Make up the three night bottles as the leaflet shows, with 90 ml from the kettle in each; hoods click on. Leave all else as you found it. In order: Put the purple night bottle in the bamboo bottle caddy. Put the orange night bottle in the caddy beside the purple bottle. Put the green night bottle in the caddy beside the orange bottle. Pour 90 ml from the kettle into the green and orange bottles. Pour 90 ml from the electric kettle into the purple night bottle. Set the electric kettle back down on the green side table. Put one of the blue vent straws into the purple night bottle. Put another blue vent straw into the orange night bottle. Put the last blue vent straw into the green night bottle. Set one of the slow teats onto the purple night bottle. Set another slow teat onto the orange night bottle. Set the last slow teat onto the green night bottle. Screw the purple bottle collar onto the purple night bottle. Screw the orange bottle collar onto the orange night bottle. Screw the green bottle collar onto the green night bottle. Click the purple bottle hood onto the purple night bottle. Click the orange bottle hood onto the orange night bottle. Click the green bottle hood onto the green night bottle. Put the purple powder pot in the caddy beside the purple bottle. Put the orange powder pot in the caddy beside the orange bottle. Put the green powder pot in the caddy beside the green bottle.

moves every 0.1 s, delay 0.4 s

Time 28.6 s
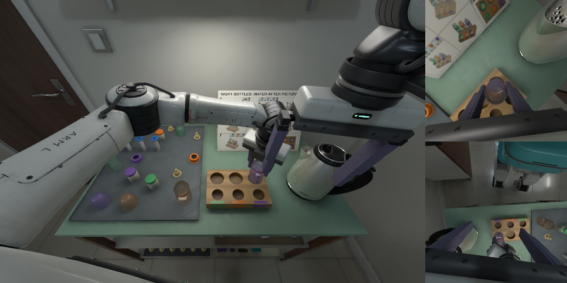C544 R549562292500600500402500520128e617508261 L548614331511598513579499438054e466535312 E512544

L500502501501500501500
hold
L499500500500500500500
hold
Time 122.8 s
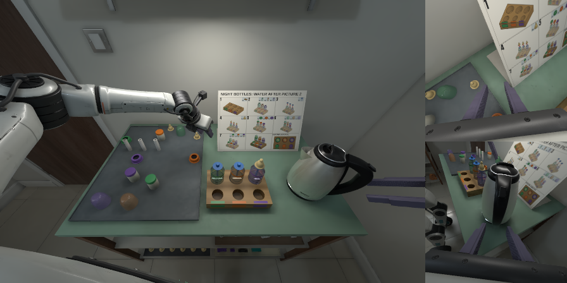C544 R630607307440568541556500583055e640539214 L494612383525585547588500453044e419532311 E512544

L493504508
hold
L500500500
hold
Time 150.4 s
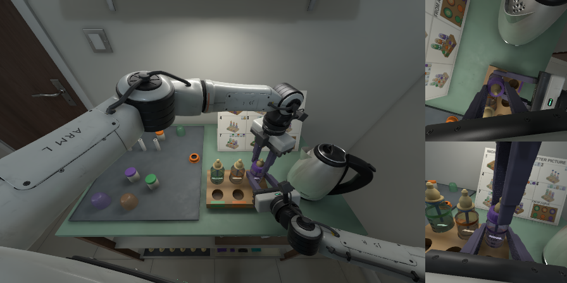C544 R547620333487542590599500514054e623572244 L547606330500600500537500407045e476529308 E512544

L500501500500551500500
L500501501500551500500
L500501501500551500500e501497499
L500501501500551500500
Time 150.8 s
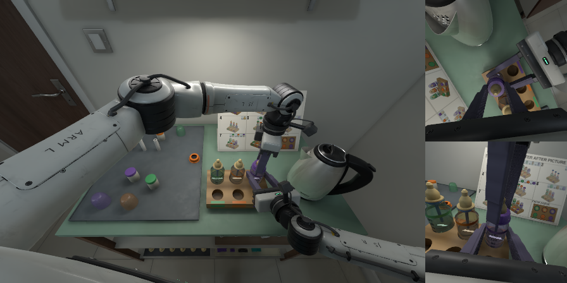C544 R547620333487542590599500514054e623572245 L547607330500600500460500408045e476531308 E512544

L500501500501551500500
L500501500501551500500
L500501501500551500500
L500501501500551500500
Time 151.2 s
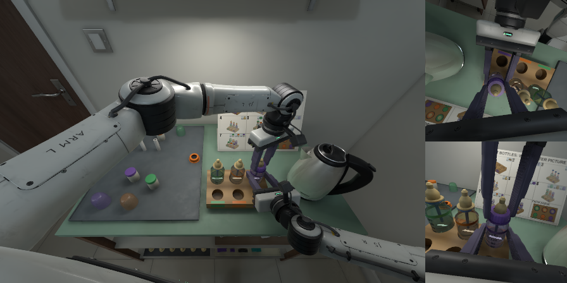C544 R547620333487542590599500514054e623572245 L547606330500600499407500463045e476531308 E512544

L500501500500552500500
L500501500500548500500
L500501500500529500500
L500500500500510500500
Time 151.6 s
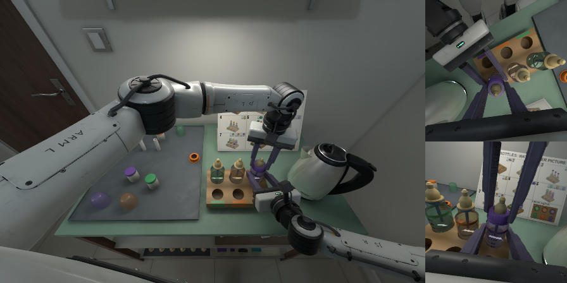C544 R547620333487542590599500514054e623572245 L547606330500600500405500531045e476531308 E512544

hold
hold
hold
hold
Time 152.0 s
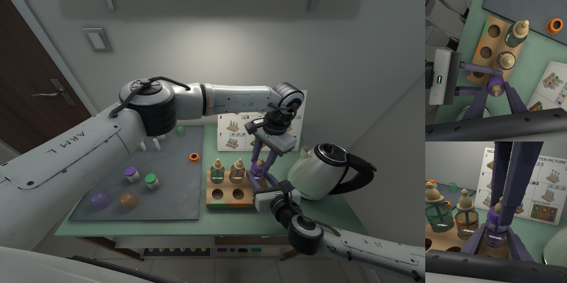C544 R547620333487542590599500514054e623572245 L547606330500600500450500587045e476532308 E512544

hold
L500500500500500500512
hold
hold
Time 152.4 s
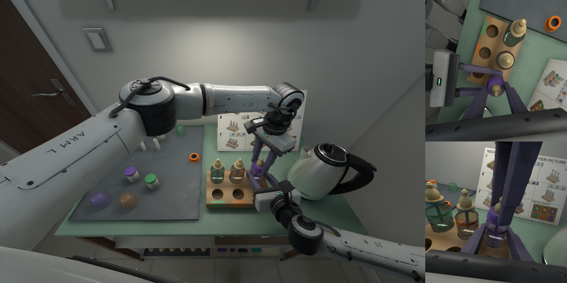C544 R547620333487542590599500514054e623572245 L547606330500600500452500588045e476532308 E512544

hold
L500500500500499500500
L500500500500482500500
L500500500500462500500
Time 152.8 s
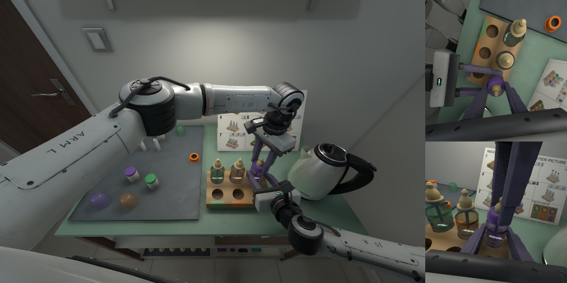C544 R547620333487542590599500514054e623572244 L547606330500600500452500588045e476532308 E512544

L500500500500454500500
L500500500500455500500
L500500500500454500500
L500500500500451500500
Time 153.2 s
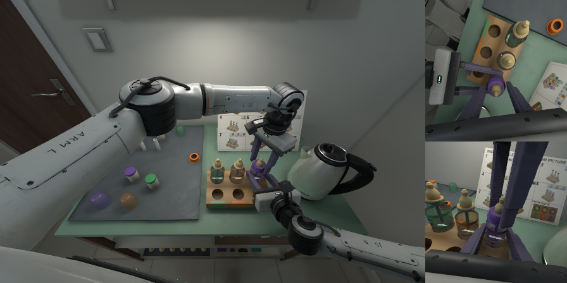C544 R547620333487542590599500514054e623572244 L547606330500600500448500585057e476532308 E512544

L500500500500452500500
L500500500500454500500
L501500500500454500500
L501500500500452500500
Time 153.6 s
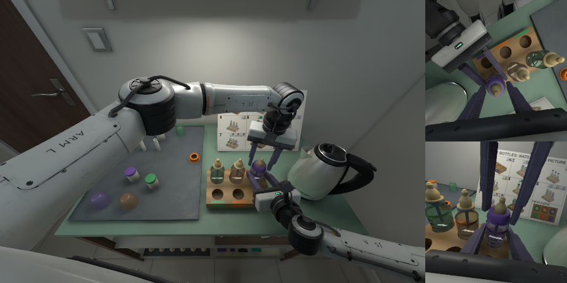C544 R547620333487542590599500514054e623572244 L547606330500600500403500524057e476531308 E512544

L500500500500452500500
L500500500500454500500
L500500500500454500500
L500500500501451500500
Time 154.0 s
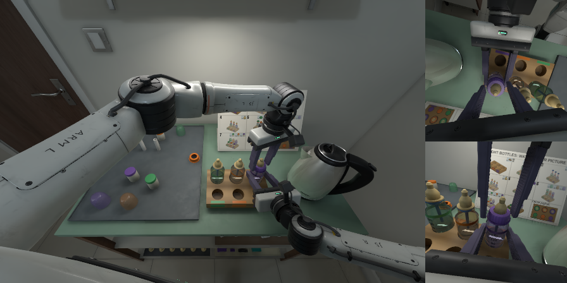C544 R547620333487542590599500514054e623572244 L547606330500600500411500453057e476531308 E512544

L499500500501452500500
L499500500500455500500
L500500500500454500500
L501500500500452500500
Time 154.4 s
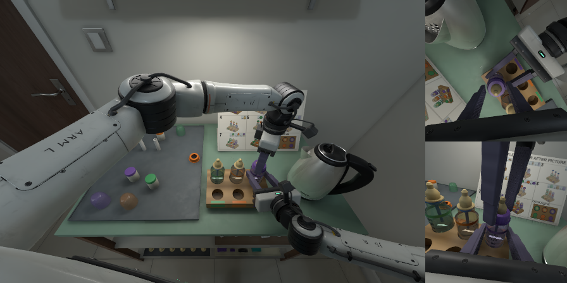C544 R547620333487542590599500514054e623572244 L547606330500600500465500406057e476530308 E512544

L500500500500467500500
L500500500500487500500
hold
hold
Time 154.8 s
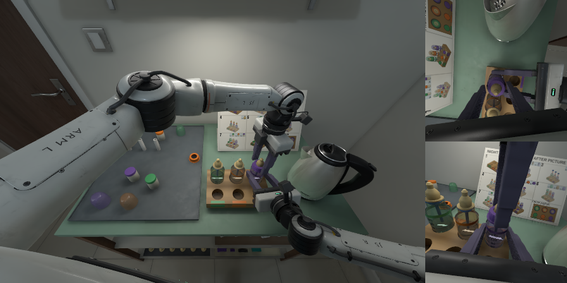C544 R547620333487542590599500514054e623572244 L547606330500600500536500407057e476529308 E512544

hold
hold
hold
hold
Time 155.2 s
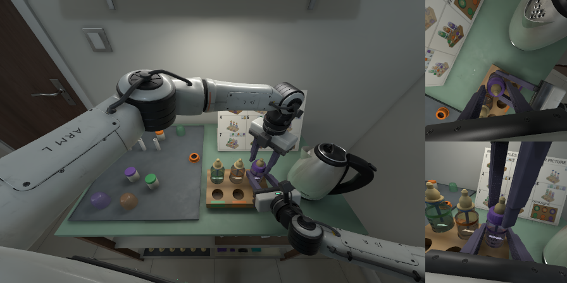C544 R547620333487542590599500514054e623572244 L547606330500600500562500422057e476529308 E512544

hold
L500500500500500500483
hold
hold
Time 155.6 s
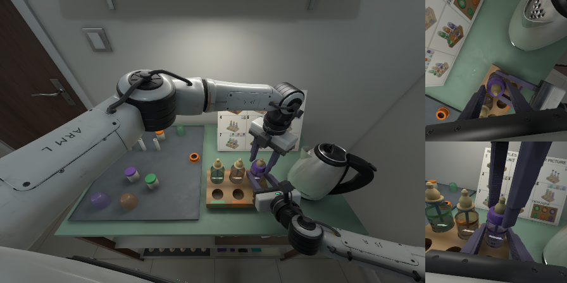C544 R547620333487542590599500514054e623572244 L547606330500600500562500422057e476529308 E512544

hold
hold
hold
L500500500500508500493e500498500
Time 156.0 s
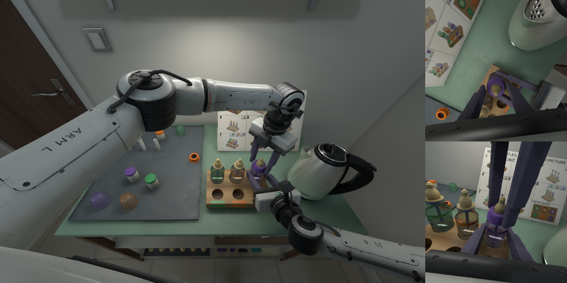C544 R547620333487542590599500514054e623572244 L547606330500600500562500422051e476529308 E512544

L500501500500526500504
L500501500500541500500
L500501500500547500500
L499501500500548500500
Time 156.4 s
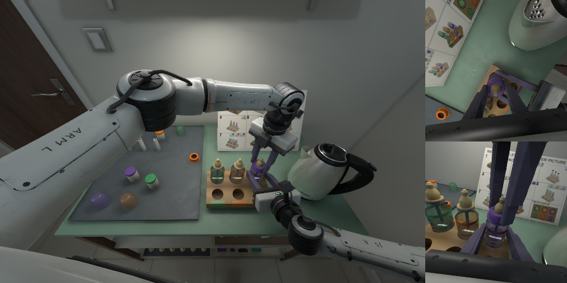C544 R547620333487542590599500514054e623572244 L547606330500600500562500422045e476529308 E512544

L499501500500547500500
L500501501500547500500
L500501501500547500500
L500501501500547500500
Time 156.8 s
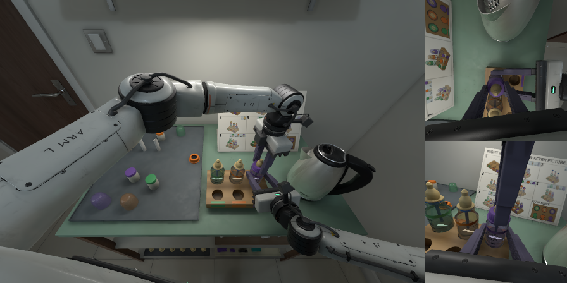C544 R547620333487542590599500514054e622573244 L547607330500600500513500401045e476530308 E512544

L500501500500547500500
L500501500500548500500
L500501501500548500500
L500501501500547500500
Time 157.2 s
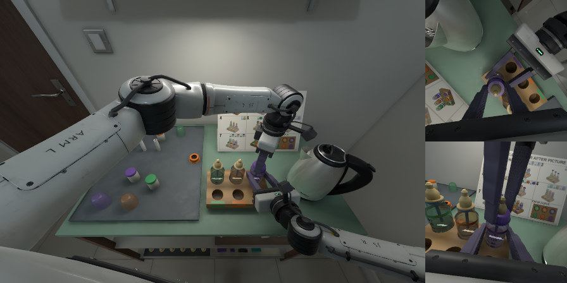C544 R547620333487542590599500514054e622573245 L547607330500600500444500417045e476531308 E512544

L500501501500547500500
L500501501500547500500
L500501501500547500500
L500501500500544500500
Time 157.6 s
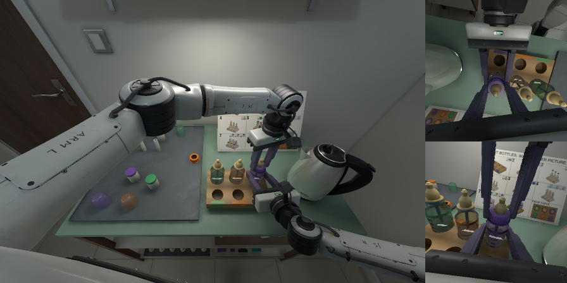C544 R547620333487542590599500514054e623573245 L547607330500600500405500468045e476532308 E512544

L500501500500537500500
L500501500500527500500
L500500500500514500500
hold
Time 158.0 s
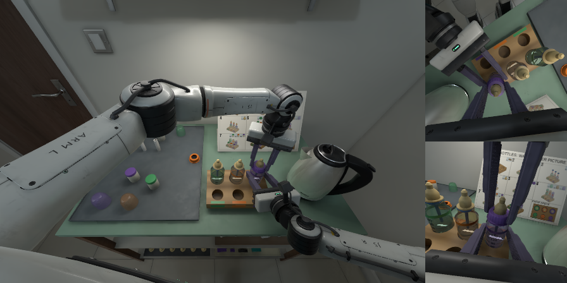C544 R547620333487542590599500514054e623572245 L547607330500600500408500538045e475533308 E512544

hold
hold
hold
hold
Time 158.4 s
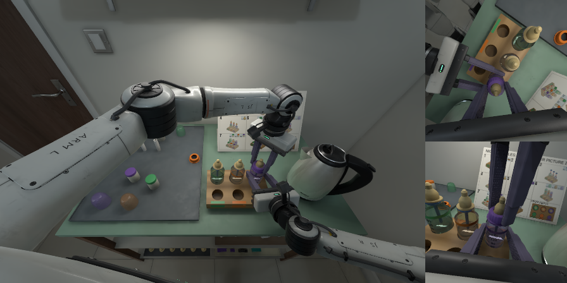C544 R547620333489542590599500512054e622573245 L547607330500600500434500575045e476534308 E512544

hold
hold
hold
R499500500500497500510 L499500500500503500519
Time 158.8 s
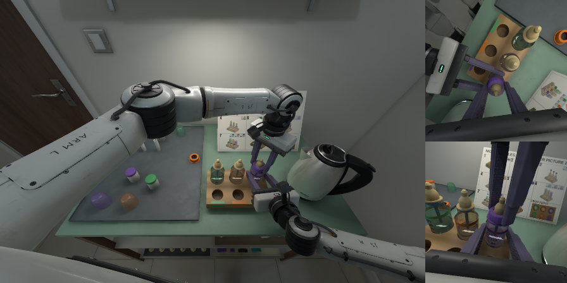C544 R547620333489542590599500512054e622573245 L547607330500600500434500576045e476534308 E512544

R499500500500497500509
hold
hold
hold
